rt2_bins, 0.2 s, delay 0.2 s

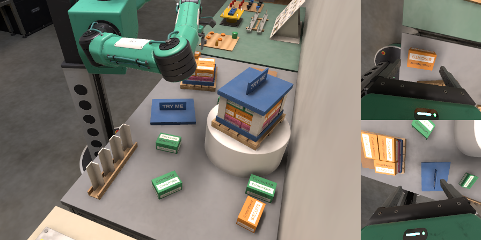R 406 -128 239, -1 1 -100, 23 -97 -1, 103. L 424 298 81, 0 -1 -100, 95 -32 0, 106. Base. Camera 415 -1155 778, -3 75 -66, 100 4 0

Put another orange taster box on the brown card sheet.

0 127 109 135 128 128 128 15 128 128 128 128 128 128 9 128 128 128
